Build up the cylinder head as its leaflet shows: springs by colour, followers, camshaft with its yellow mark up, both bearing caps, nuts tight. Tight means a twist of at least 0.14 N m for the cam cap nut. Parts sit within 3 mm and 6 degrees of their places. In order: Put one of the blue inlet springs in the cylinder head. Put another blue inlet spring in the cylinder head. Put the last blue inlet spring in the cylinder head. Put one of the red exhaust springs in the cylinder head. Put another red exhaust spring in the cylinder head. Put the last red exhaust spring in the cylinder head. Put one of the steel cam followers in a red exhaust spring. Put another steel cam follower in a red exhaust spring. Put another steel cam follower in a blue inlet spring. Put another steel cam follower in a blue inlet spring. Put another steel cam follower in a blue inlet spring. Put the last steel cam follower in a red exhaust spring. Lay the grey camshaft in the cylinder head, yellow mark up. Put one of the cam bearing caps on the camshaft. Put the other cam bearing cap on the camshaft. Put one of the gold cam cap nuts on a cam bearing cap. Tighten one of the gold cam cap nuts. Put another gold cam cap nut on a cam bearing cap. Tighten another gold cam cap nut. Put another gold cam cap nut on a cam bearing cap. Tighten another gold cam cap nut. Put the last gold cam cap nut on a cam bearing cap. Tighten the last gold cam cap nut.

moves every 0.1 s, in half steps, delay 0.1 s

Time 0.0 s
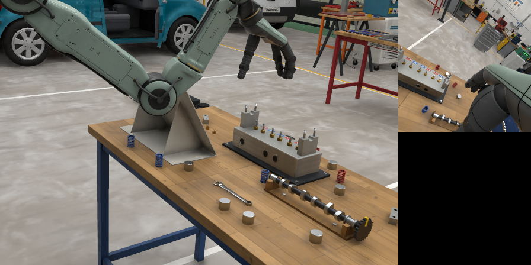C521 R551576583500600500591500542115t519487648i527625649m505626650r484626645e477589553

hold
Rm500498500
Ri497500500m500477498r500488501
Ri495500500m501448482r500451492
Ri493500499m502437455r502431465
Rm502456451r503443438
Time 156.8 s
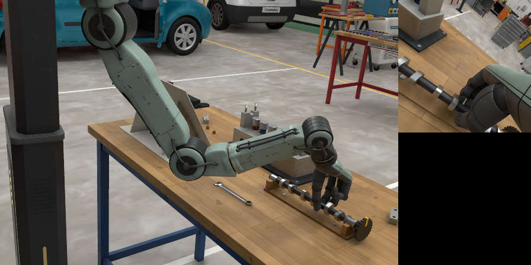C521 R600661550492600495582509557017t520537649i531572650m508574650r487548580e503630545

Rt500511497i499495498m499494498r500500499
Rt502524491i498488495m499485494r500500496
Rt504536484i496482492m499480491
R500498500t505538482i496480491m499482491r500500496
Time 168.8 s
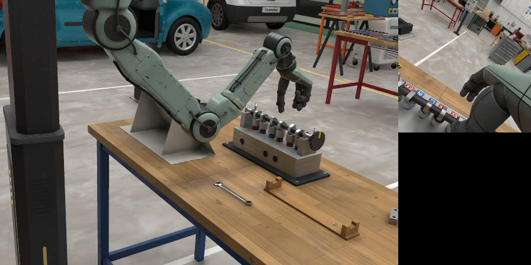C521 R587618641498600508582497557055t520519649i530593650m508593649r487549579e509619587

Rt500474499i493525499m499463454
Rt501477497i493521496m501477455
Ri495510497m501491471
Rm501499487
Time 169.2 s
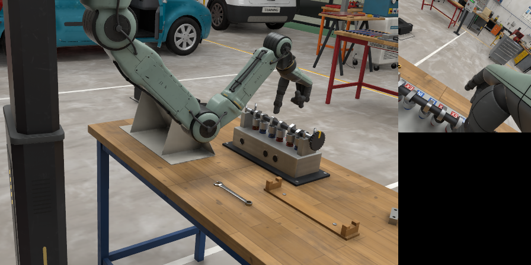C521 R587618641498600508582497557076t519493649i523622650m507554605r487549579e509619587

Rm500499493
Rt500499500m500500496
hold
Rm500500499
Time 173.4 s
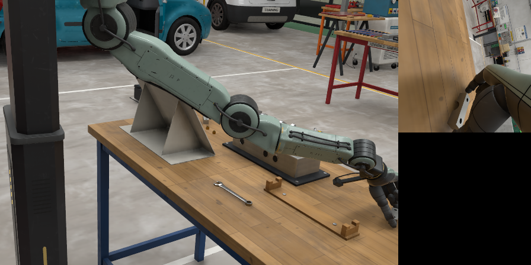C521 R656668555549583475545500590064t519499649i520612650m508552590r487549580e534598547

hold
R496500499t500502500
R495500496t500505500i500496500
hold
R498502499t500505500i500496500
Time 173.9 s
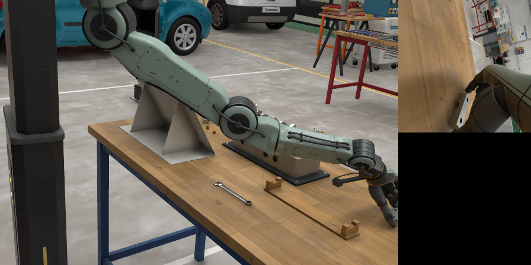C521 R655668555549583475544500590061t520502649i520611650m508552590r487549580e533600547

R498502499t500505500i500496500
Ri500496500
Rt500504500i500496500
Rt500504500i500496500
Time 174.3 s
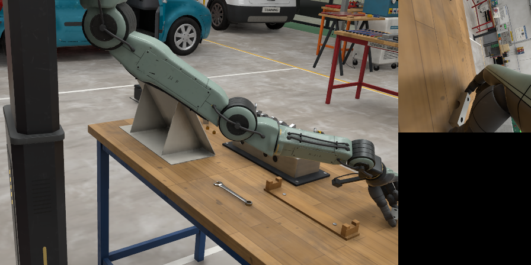C521 R655668554549583475544500590052t520508649i520605650m508552590r487549580e533600546

Rt500504500i500496500
Rt500504500i500496500
Rt500504500i500496500
Rt499500500i500500499
Rt500508500i500492500m500500498r500500498
Rt501517499i501483499m500499496r500500496
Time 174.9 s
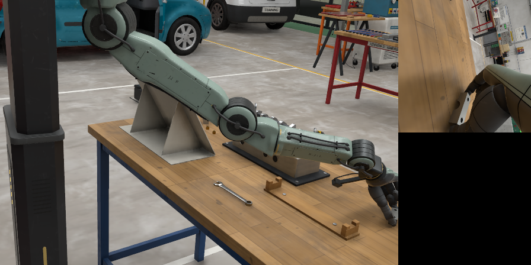C521 R655668554549583475544500590045t519512649i520601650m508552590r487549580e533600546

R500496500t502524497i502477498
R499486502m500500496r500500496
R499470502t501525497i502476497m501500496r500500497
R497446503m501500496r500500497
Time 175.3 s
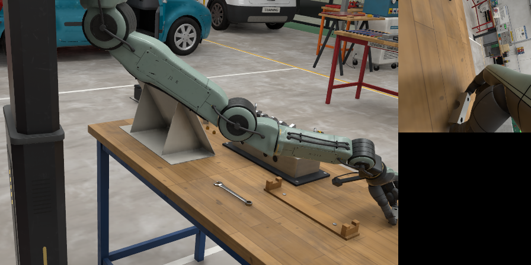C521 R655667555549583475544500590042t520514649i519599650m508552585r487549576e532601547

R496426505m500500496r500500497
R492414510
R487408519i503476497m500500496r500501497
R476414532500506500500
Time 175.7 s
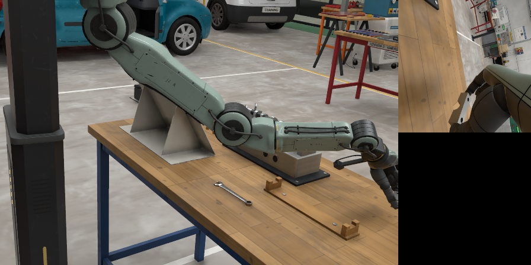C521 R654652556550583476544500590042t520514649i519599650m508552580r487549572e530605547

R467426546500512500500m500501497r500501497
R460436558499516502500
R454442569499520502500m500502499r500501498
R453448572499520502500
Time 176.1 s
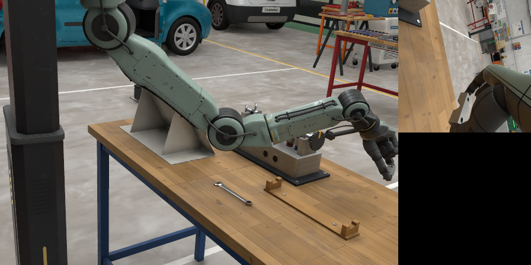C521 R647635565548583472551500586042t519514649i519599650m508553577r487550568e525611553

R452452574499520502500
R452454576499520502500
R449452577499520502500
R447458579499520502500
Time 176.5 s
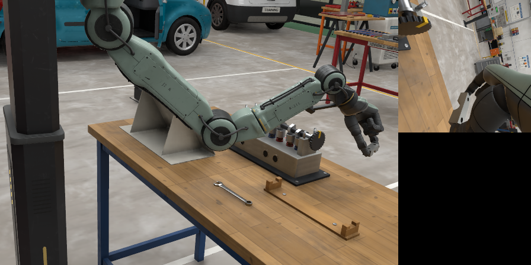C521 R636624580543583465563500577043t519514649i519599650m508554576r487551567e521615564

R445464578499520502500
R441472577499518502500
R437480575497514501500
R435490575497512501500
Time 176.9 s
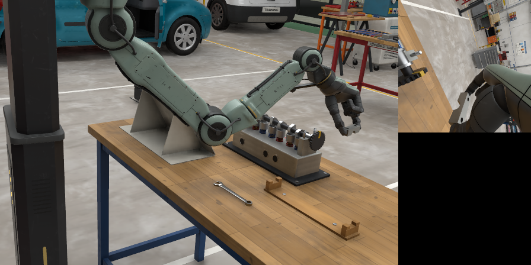C521 R624616597537584459574500568043t519514649i519599650m508554576r487551567e517616576

R436496573499512502500
R438500567499512502500
R442500562500510500500
R453504549500508500500
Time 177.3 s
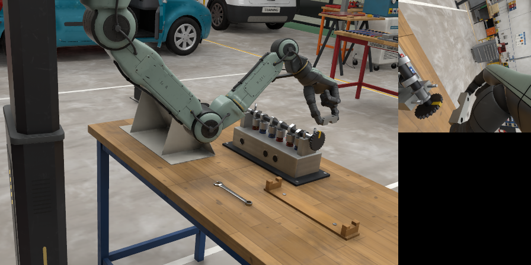C521 R610615612532584456580501561043t519514649i519599650m508554576r487551567e510619586

R466510535499506502500
R480520520499504502500
R490526509
R497528501
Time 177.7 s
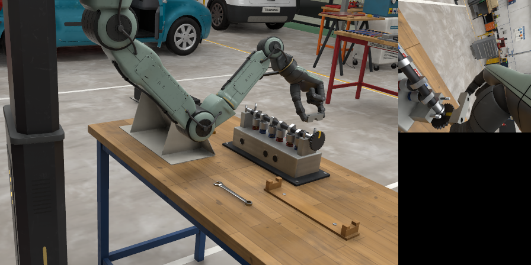C521 R602617620530584454582501557043t519514649i519599650m508554576r487551567e505621591

R498524499
R500514500
R500504500
R500500500
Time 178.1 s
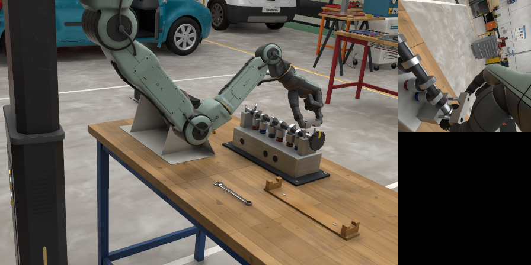C521 R601622620530584454582501556043t519514649i519599650m508554576r487551567e503623590

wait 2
R499502502
R499506502501498498500
R499508502
R500506500
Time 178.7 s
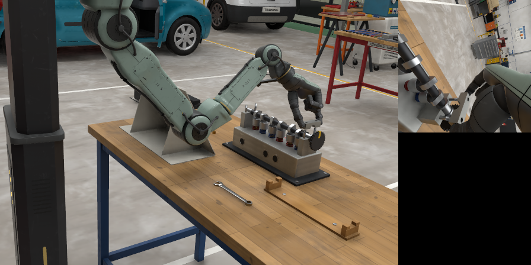C521 R601623621531584455582501557043t519514649i519599650m508554576r487551567e502623589

R500508500
R501510498
R501512498
R500516500
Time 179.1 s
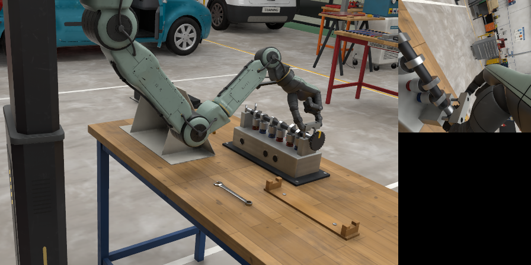C521 R601625621531584455582501557043t519514649i519599650m508554576r487551567e502624589

R500516500
R500514500
R500512500
R500512500
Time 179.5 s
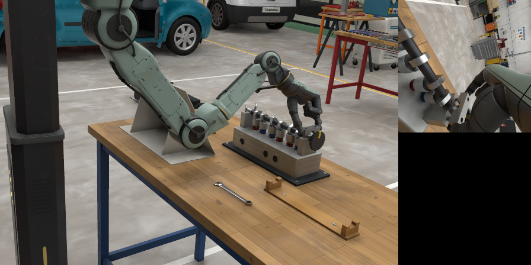C521 R602629621531584455582501557043t519514649i519599650m508554576r487551567e500625588

R500510500
R500510500
R497508501
R497504501
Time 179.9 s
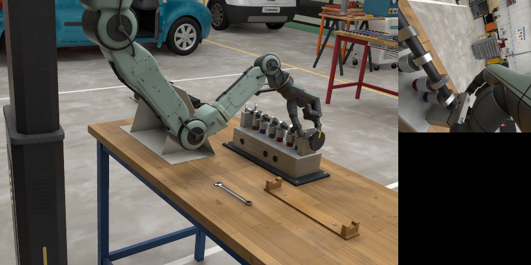C521 R602631621531584455582501557043t519514649i519599650m508554576r487551567e499626587

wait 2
Rt500513499i501486499
Rt500501500i500499500
R500500500t500499500i500501500
hold
Rt500499500i500501500
hold
Rt500496500i500504500
Rt500492500i500507500m500499506r500498505
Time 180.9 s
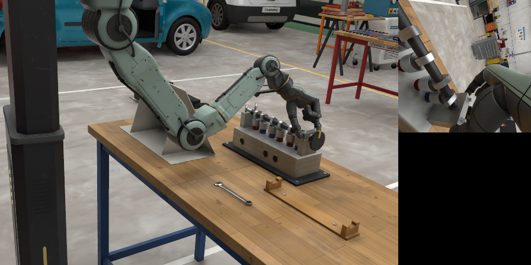C521 R601632621531584455582501557047t519512649i519602650m508554576r487551567e499626587

Rt500490500i500510500m500500507r500497507
Rm500500507r500498509
Ri500503500m500500507r500500507
Rm500499506
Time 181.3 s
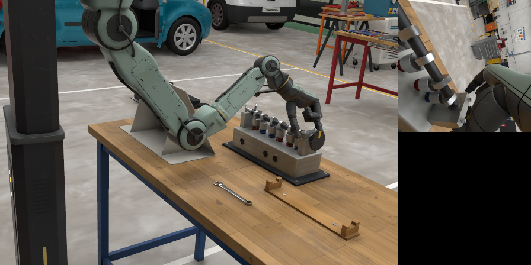C521 R601632621531584455582501557061t519502649i519612650m508554583r487548575e499626587

hold
Rr500500501
hold
Rm500500501
hold
R497494501
R497482501
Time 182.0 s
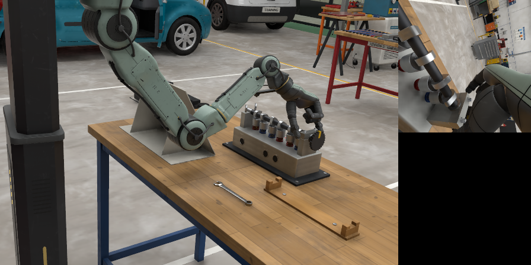C521 R601632621531584455582501557062t519501649i519612650m508553590r487548579e499626587

R497464503502500501500
R490444505
R476440496505502504500
R456460480516504510500
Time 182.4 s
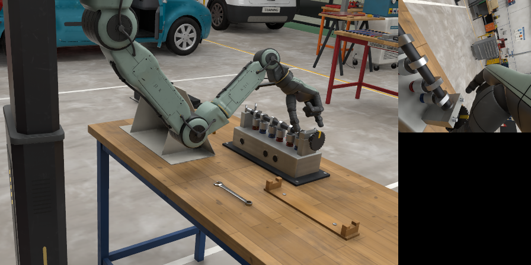C521 R600624621531584456582500557062t519501649i519612650m508553590r487548579e501624589

R438486465522508514500
R425504454526510518500
R419516454526510518500
R416528455524508517500
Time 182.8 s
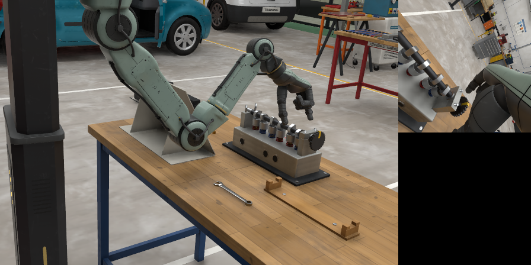C521 R587620616522592468585499553062t519501649i519612650m508553590r487548579e499627584

R415536459522508516500
R417542460518508515500
R419546460515506512500
R420550463514506509500
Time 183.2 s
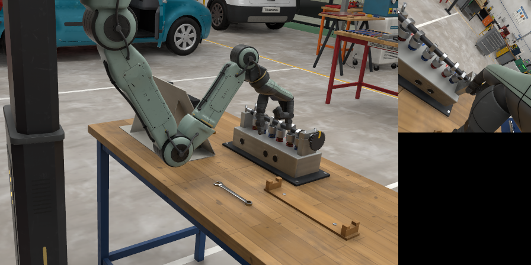C521 R568627607511598483588499548062t519501649i519612650m508553590r487548579e488636574

R419550465512506508500
R419550465511506510500
R423548466511506510500
R432544470512504508500
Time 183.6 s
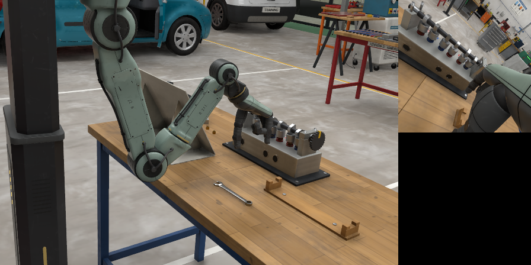C521 R550638600505600493589499545062t519501649i519612650m508553590r487548579e470644564

R447534477511502506500
R464524483507502505500
R478516490503502503500
hold
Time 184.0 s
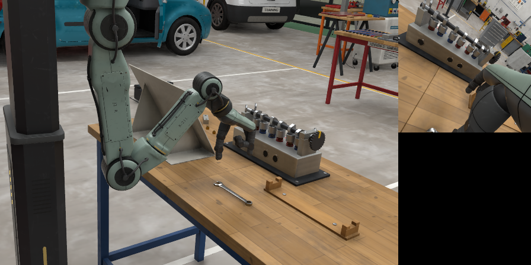C521 R538645595501600500591499542062t519501649i519612650m508553590r487548579e453647556

hold
hold
hold
B498500500
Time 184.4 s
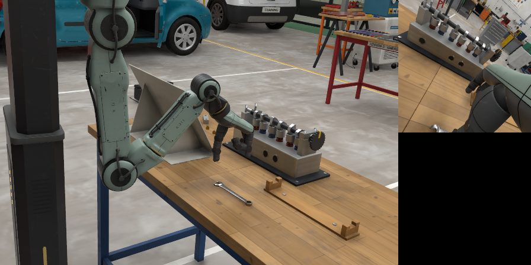C521 R537646594500600501591500542062t519501649i519612650m508553590r487548579e452647556

B490500500
B479500500
B468500500
B459500500
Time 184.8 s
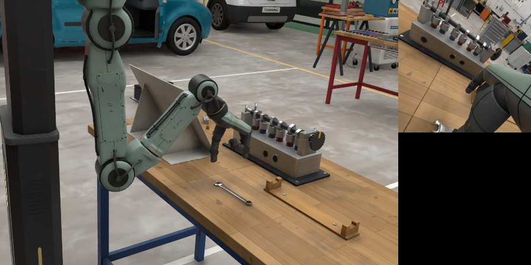C521 R534647593499600500591500542062t519501649i519612650m508553590r487548579e448647554

B452500501
B447500501
B444500500
B444500500
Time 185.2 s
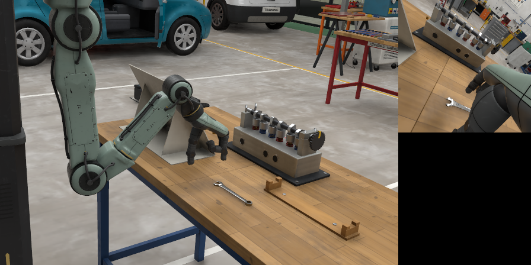C521 R514646584500600501591500542062t519501649i519612650m508553590r487548579e430647545

B447500500
B452500500
B459500500
B469500500
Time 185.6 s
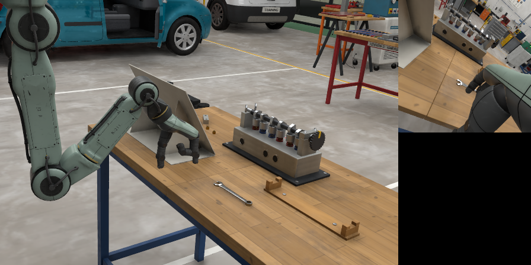C521 R493646574500600501591500542062t519501649i519612650m508553590r487548579e408647536

B480500500
B491500500
B498500502
B501500506
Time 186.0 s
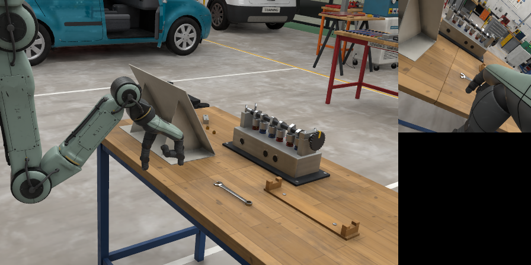C521 R484646570500600501591499542062t519501649i519612650m508553590r487548579e399647532

B502500510
B502500515
B502500519
B502500523
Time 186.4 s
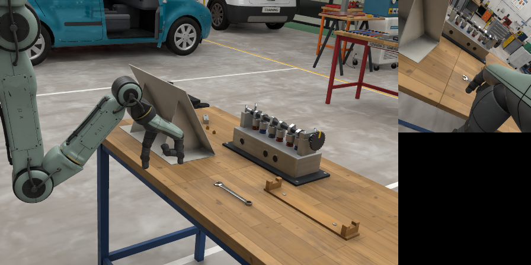C521 R483646574500600501590500545062t519501649i519612650m508553590r487548579e400647533

B503500527
R499500502 B503500532
B504500536
B504500539
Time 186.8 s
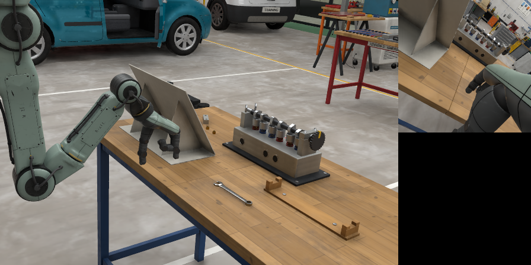C521 R480646583500600501586500552062t519501649i519612650m508553590r487548579e400647535

B504500543
B504500546
B505500549
B505500553
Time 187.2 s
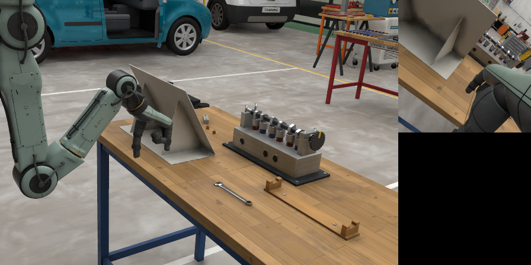C521 R472646597500600501578500562062t519501649i519612650m508553590r487548579e399647539

B506500556
B506500558
B506500560
B506500563
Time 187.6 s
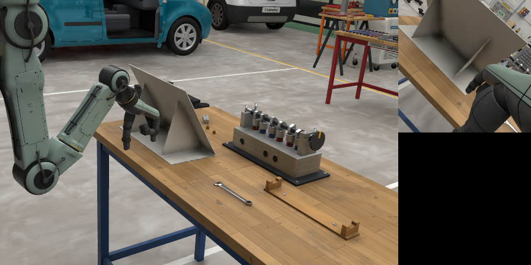C521 R460646613500600500567500575062t519501649i519612650m508553590r487548579e398647544

B506500565
B507500567
B507500568
R499500502 B507500569
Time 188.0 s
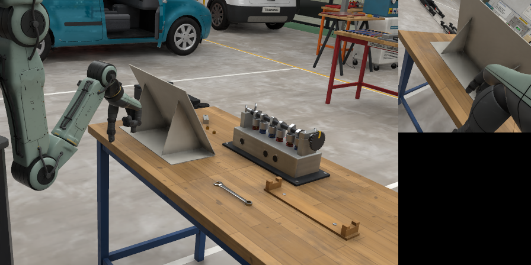C521 R443646629500600500551500586062t519501649i519612650m508553590r487548579e396647549

B507500570
B507500571
B507500571
B507501571
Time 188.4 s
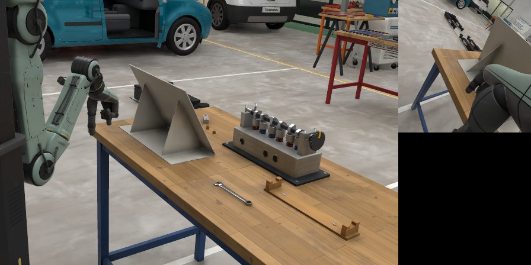C521 R421646643500600500531500595062t519501649i519612650m508553590r487548579e392647554

B507501571
B507501570
B507501569
B507501569
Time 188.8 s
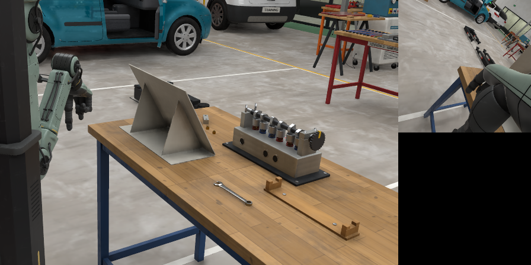C521 R396646651499600500510500600062t519501649i519612650m508553590r487548579e387647558

B507501568
B506501565
B506500563
R501500498 B506500561
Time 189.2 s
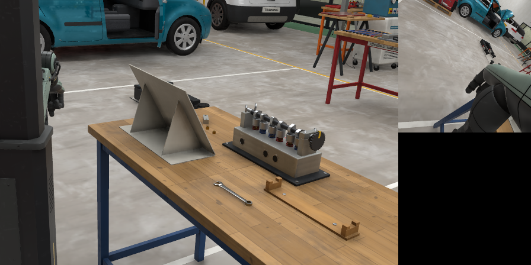C521 R372646654500600500489500599062t519501649i519612650m508553590r487548579e382647561

B506500559
B506500557
B506500554
B505500551
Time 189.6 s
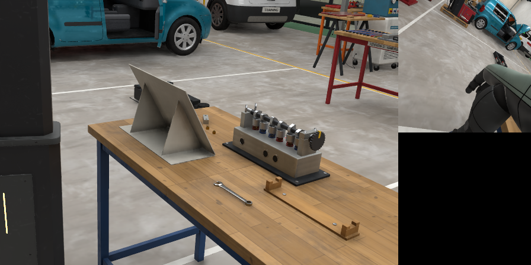C521 R350646652499600500471500596062t519501649i519612650m508553590r487548579e377647563

B504500548
B504500545
B504500541
B504500537
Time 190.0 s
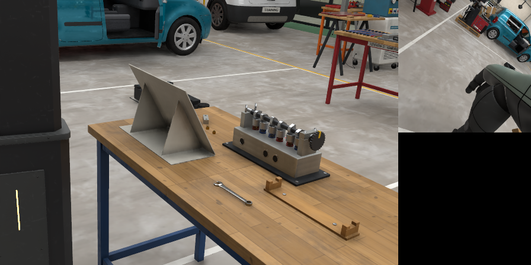C521 R333646648500600500457500590062t519501649i519612650m508553590r487548579e373647563

B504500533
R502500501 B503500529
B502500525
B502500521
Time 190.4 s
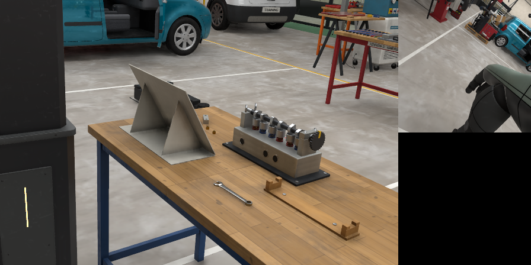C521 R321646643500600500448500585062t519501649i519612650m508553590r487548579e369647564

B502500517
B501500512
B501500508
hold
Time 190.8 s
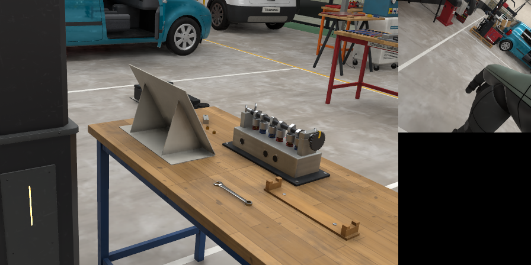C521 R315646641500600500443500582062t519501649i519612650m508553590r487548579e368647563

B503500501
B508500499
R499500502 B515500499
B522500500
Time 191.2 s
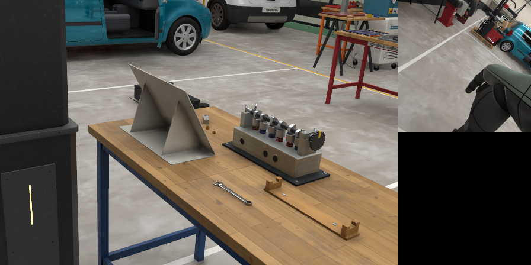C521 R314646641499600500443500582062t519501649i519612650m508553590r487548579e367647565

R499502504 B529500500
B535500500
B541500501
B547500501
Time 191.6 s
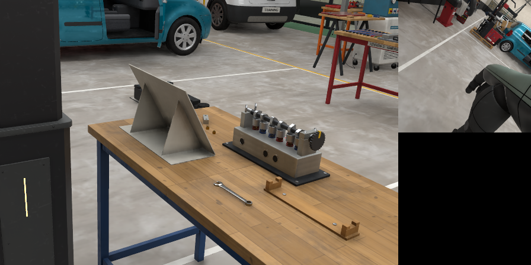C521 R307646652499600500443500582062t519501649i519612650m508553590r487548579e360647575

B551500500
B554500500
B558500500
B560500500
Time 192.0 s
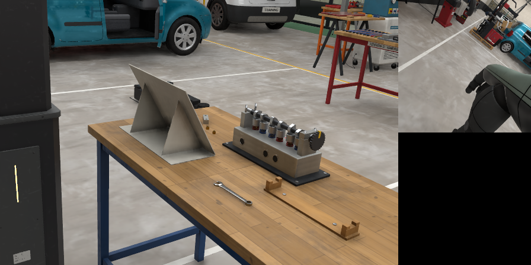C521 R295646670499600500443500582062t519501649i519612650m508553590r487548579e347647593

B562500500
B563500500
B564500499
B563500499
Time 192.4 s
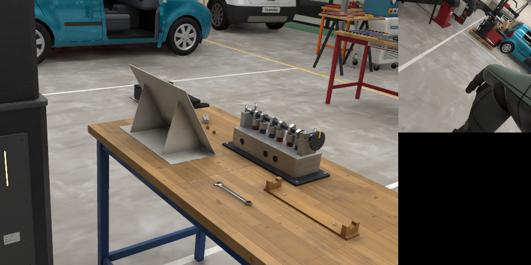C521 R279646692499600500443500582062t519501649i519612650m508553590r487548579e332647615

B562500500
B559500500
B556500500
B552500500
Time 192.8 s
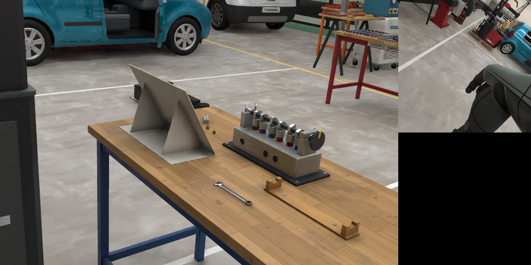C521 R264646715499600500443500582062t519501649i519612650m508553590r487548579e316647638

B548500500
B544500500
B538500500
B532500500
